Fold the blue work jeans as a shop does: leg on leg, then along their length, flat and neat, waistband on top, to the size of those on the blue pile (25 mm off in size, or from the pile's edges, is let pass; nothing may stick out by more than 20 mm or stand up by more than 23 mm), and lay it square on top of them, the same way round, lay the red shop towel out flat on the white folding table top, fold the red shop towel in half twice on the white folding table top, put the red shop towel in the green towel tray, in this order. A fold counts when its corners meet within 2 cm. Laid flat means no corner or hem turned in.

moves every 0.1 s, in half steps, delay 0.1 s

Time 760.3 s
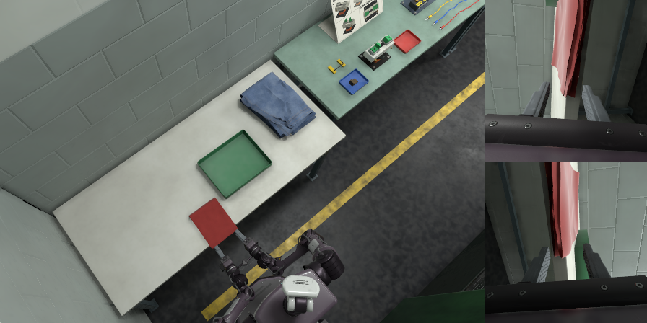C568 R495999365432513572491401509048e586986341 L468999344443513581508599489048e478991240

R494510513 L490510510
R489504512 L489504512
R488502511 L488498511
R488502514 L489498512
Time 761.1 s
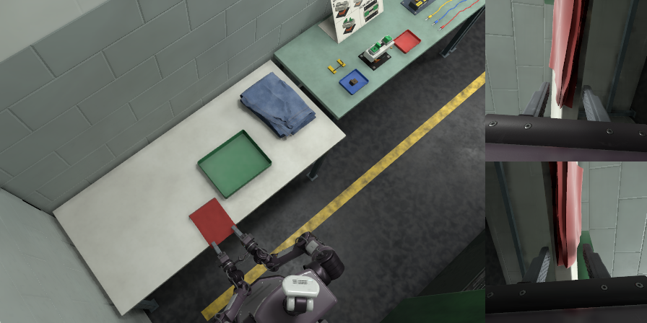C568 R490999372432513572491401509048e583987338 L463999350443513581507599490048e480991245

L499498502
hold
hold
R502494497500500500496 L501494496502500501496
R504488498 L501490496
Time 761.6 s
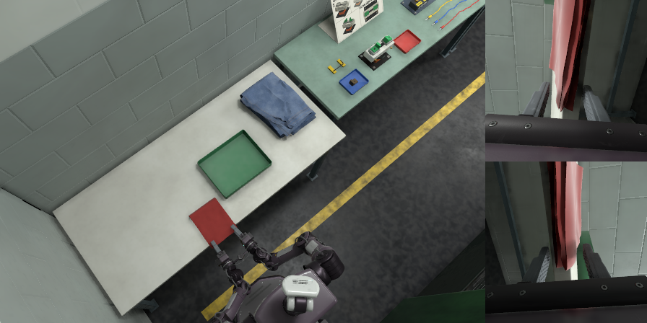C568 R489999372432513572491401509048e583987338 L463999351443513581507599489048e480991246

R504486501 L501490496500500500500
R504486501500500500488 L499488497500500500488
R501488498 L499488497498500499500
R501490498 L499490497
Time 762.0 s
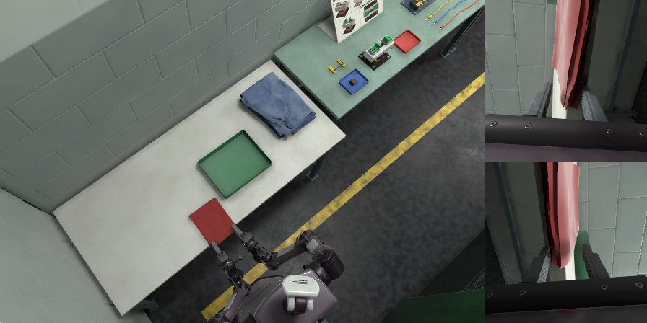C568 R490999373432513572491401509036e585986341 L463999350443512581507599490036e478990244

R501490498498500499500 L499490497
R501488498 L501490498498500499500
R501488498498500499500 L501490498
R501490498 L501490498498500499500
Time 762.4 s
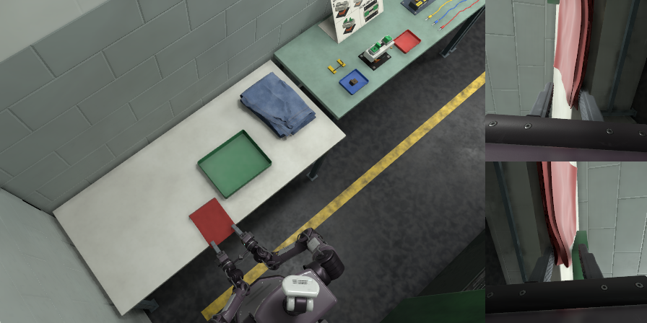C568 R490999372432514572490401510036e586985343 L463999350443514581508599488036e476990243

R498490499498500499500 L501492498498500499500
R498490499497500498494 L501492498497500498494
R500492500492500494500 L498492499493500493500
R499496502488500489500 L497494501488500489500e470488491
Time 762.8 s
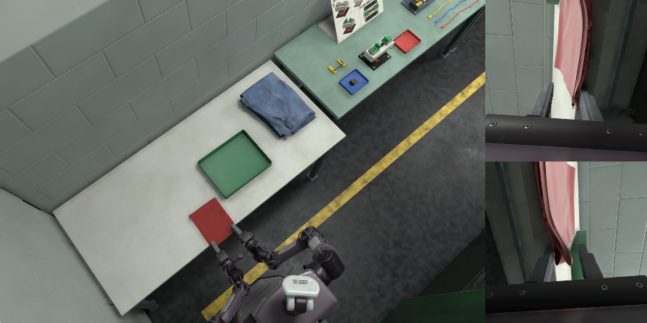C568 R490999372432517572488402513036e588983346 L463999350443517580510598486036e473989241

R498496503486500488504 L499494502486500488504
R498494503486500488500 L499494502486500488500
R499494502485500487500 L497496501486500488500
R497494501485500487496 L499496502485500487496
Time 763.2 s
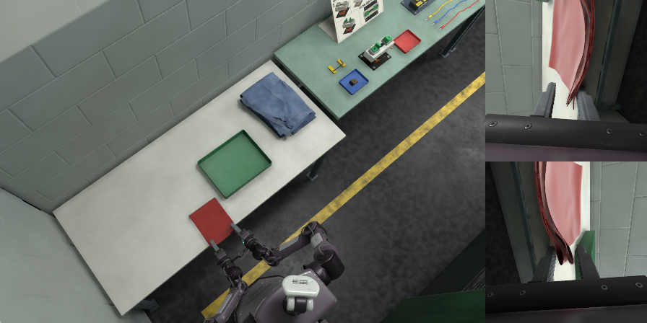C568 R489999373435531569479405523030e592979352 L462999351445531578519595475030e467986239

R498496503485500490500 L499496502485500487500
R499498502485500490500 L499498502486500488500
R497498501486500488500 L496500502486500488500
R499498502486500488500 L496498502486502488500
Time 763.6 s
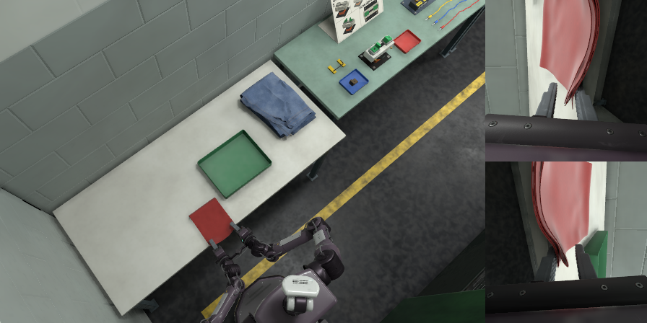C568 R489999374438545565471411534026e595976355 L462999351449545573528589465026e463984237

R500498500486500488500 L499498502486502488500
R500500500486500488500 L502498501485500490500
R498498499485500490500 L499498502485500490500
R500498500487500491500 L499498502488500489500
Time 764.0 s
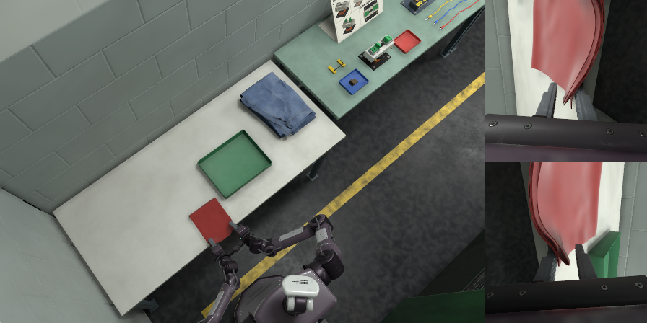C568 R488999375442555560464417542026e597974357 L461999352453555569534583456026e461983236

R502498501493500493500
L501498498
R501498498
hold
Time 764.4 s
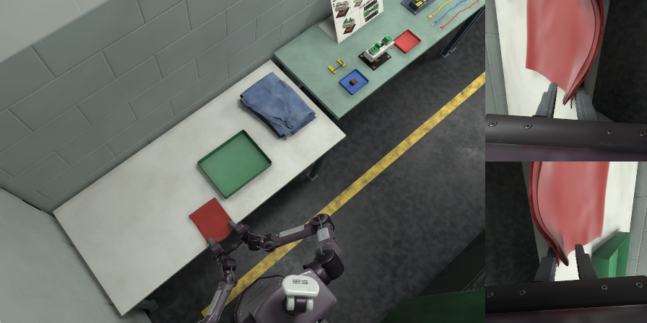C568 R488999375445562557460421547026e599973357 L461999352456561565538579452026e461982236

hold
R501500498500498500474 L499500497500500500474
R504500498 L501500496
R505502496 L503500495
R503504495 L505502496
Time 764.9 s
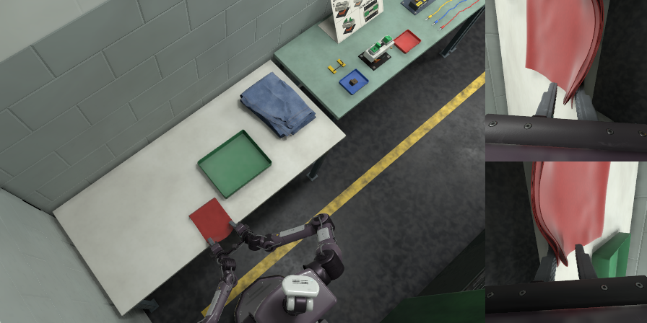C568 R488999375445562556460421547026e599973357 L460999352456561565538579452026e461982235

R502506497 L503504495
R502506497 L502506494
R503504495 L503504495
R504502493 L503502495e495496504
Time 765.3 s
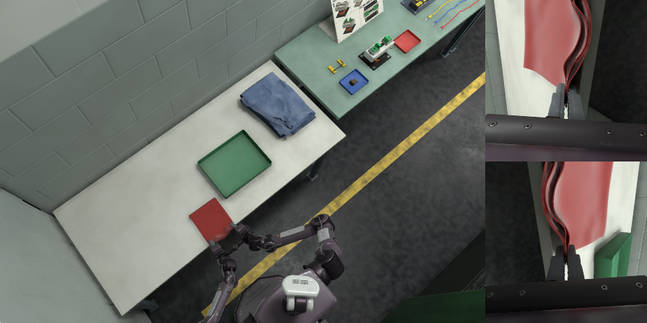C568 R489999374445562556460421547004e599974357 L461999351456561566538579452005e461982235

R505502496
L499500497
hold
R501498498
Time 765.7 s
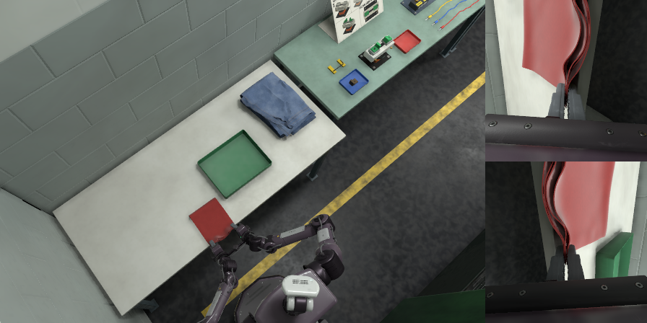C568 R489999374445562556460421547004e599974357 L461999351456561566538579452005e460982236

R499498497 L502500497
hold
hold
L501500498
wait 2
R500492500 L501492498
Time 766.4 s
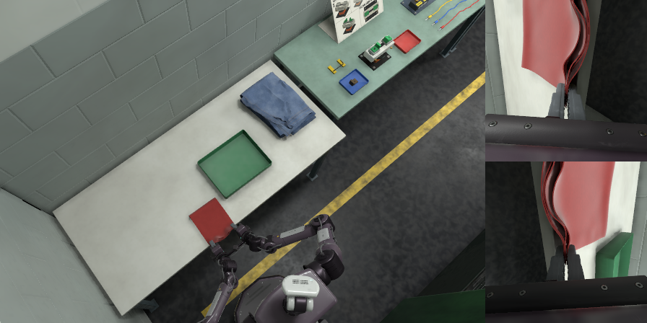C568 R489999374445562556460421547004e599974357 L461999351456561566538579452005e460982235

R499486502 L500486500
R499482502 L497482501
R499482502 L497482501
R498480503e499492509 L496480502
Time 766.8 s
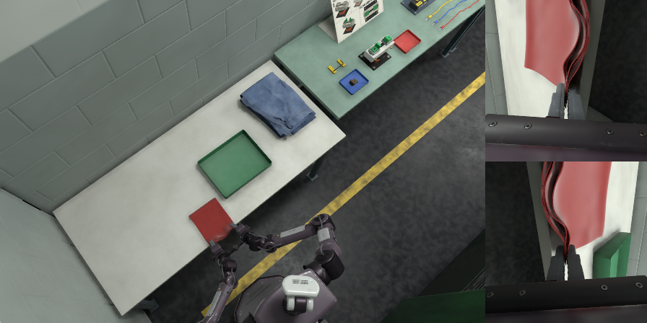C568 R489999374445562556460421547004e600973357 L461999351456561566538579452005e460982235

R498478503 L495478504
R497476505 L493474507
R494472508 L492468509
R493466510 L489466509
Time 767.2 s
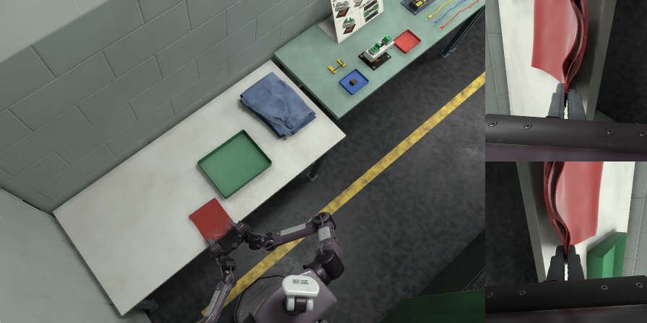C568 R488999375445562556460421547004e600971359 L460999352456561566538579452005e458981235

R492462512 L489466509
R489462512 L489464509
R491462513 L489464512
R490462515 L487462515
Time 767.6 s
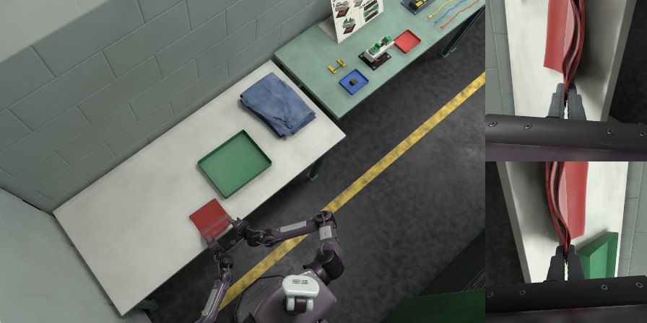C568 R486999378445562556460421547004e601970360 L457999354456561566538579452005e456979235

R485464519 L485462519
R484462520 L482460519
R485462522 L482458519
R487462520 L485458519
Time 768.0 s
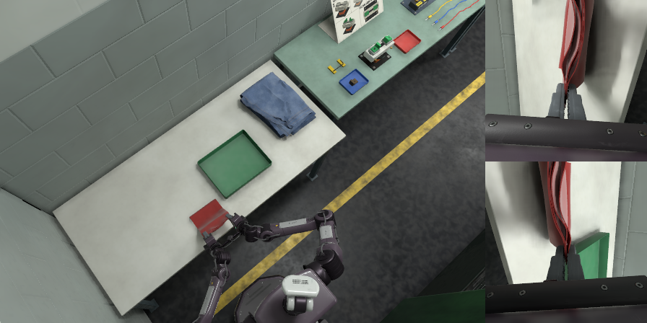C568 R483999383445562556460421547004e601969361 L454999359456561566538579452005e456979236

R485462522 L485460519
R484462520 L484460520
R481464521 L483460522
R481464521502502501500 L483462522
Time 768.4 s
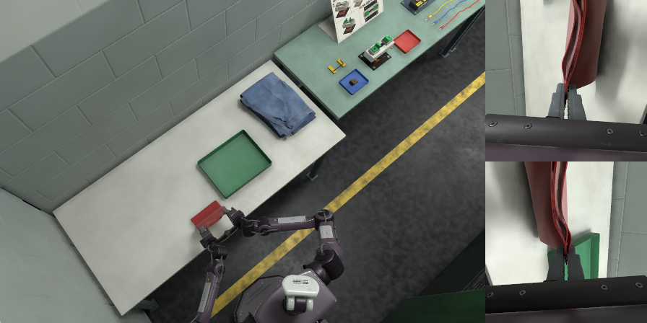C568 R478999388445562556460421547004e598969361 L449999364456561566538579452005e456979240

R482462524 L482466524
R480464525502500501500 L479466524502500501500
R479466524 L478466526
R476466525503500502500 L478466526502500501500
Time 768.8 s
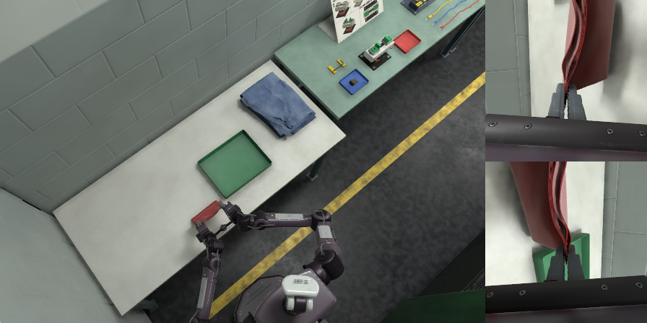C568 R474999393445561557461421547004e595969362 L445999370456561566538579452005e457979244

R476466525 L477466523502500504500
R479466524 L478466521
R482468524502500501500 L479468520502500501500
R485468522503500502500 L483472518502500501500
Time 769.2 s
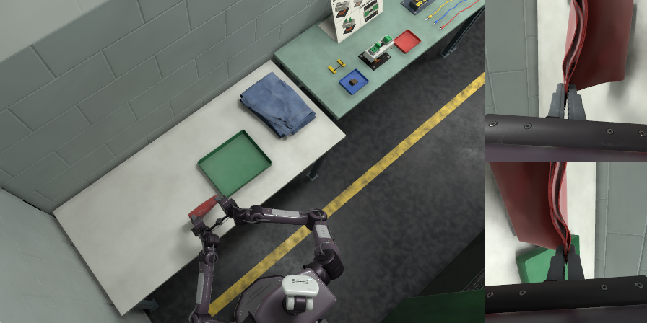C568 R468999400444559558462420545004e589968363 L439998376455559567536581453005e457978250

R489470517 L485476514503500502500
R490470515503500502500 L487476513
R491472513 L489474512
R491474513 L491472513501500503500
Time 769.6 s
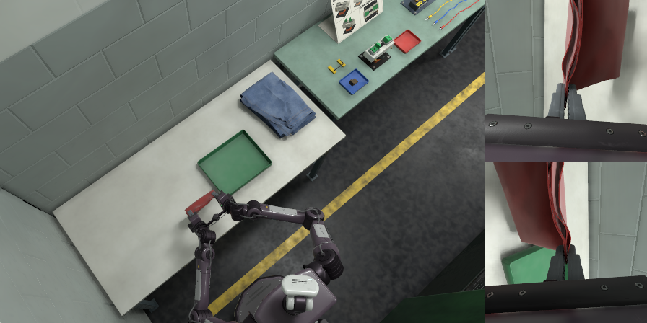C568 R465992404443557559463418544004e586967363 L436993380454558568536582454005e457977254

R492476516502500501500 L491474513502500504500
R493476514503500502500 L489474512
R494476513 L490474510502498501500
R496476509 L494478505502498501500
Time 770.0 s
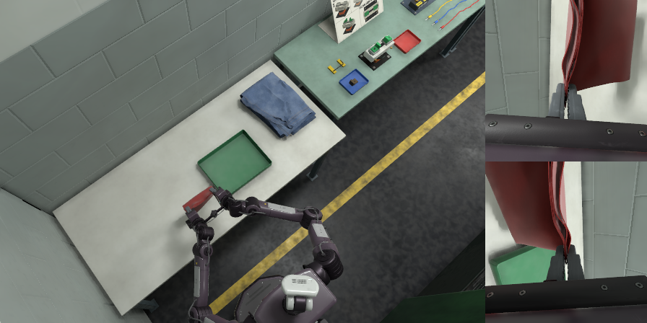C568 R463988407442556559463418543004e584966364 L434988383454556568535582455005e457976257

R499478504503500499500e490488508 L496478502
R500478500 L496480499502500501500
R501478498502500501500 L497482501
R499482497 L497482501501500503500
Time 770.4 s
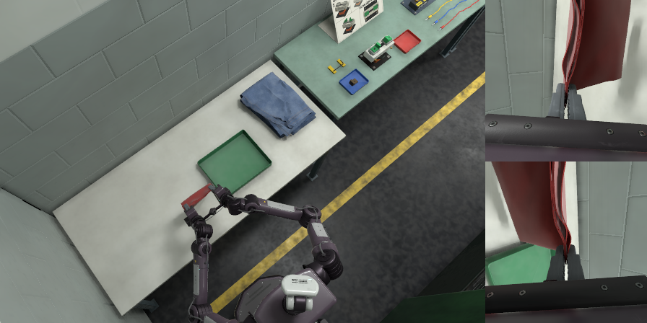C568 R462983409442556560464417542004e582964365 L433984385453556569535583456005e457975258

R499482502502502501500 L497480501
R499482502 L498482499
R499484502502500501500 L500482500502500501500
R500488500
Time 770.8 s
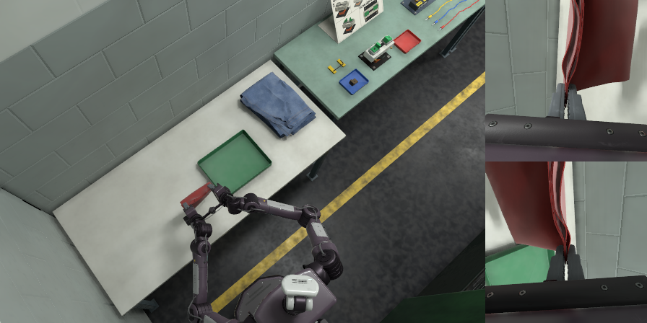C568 R461980409442555560464416542004e581964365 L432980385453555569534583456005e457974260

L501494498
hold
hold
hold
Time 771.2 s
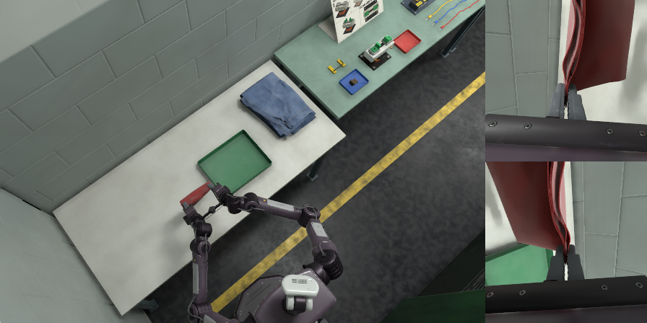C568 R461979409442555560465416542004e581964365 L432979386453554569533584457005e457974260

hold
hold
hold
hold
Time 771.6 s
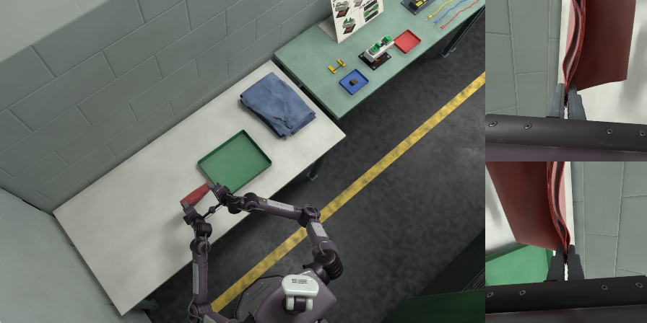C568 R461979409442554560465416542004e581964365 L432979386453554569533584457005e457974260

hold
hold
hold
hold
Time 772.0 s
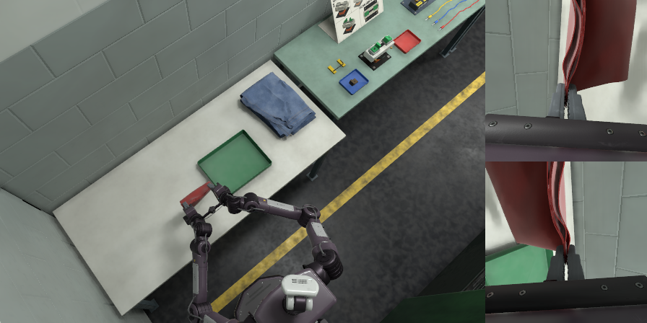C568 R461979409442554560465416542004e581964365 L432979386453554569533584457005e457974260

hold
B502498500
B506491500
B511482500
